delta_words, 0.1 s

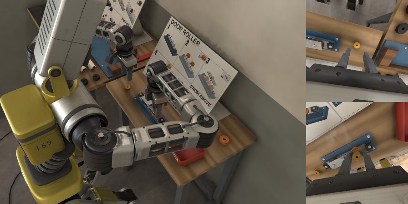R 26 906 778, 0 100 1, 30 1 -95, 33. L -103 883 953, 0 100 0, -54 0 84, 38. Base. Camera 970, 1 74 67, 100 -1 0

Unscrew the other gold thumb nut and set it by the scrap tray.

R right 0 tipaway 0 L right 0 B500500500
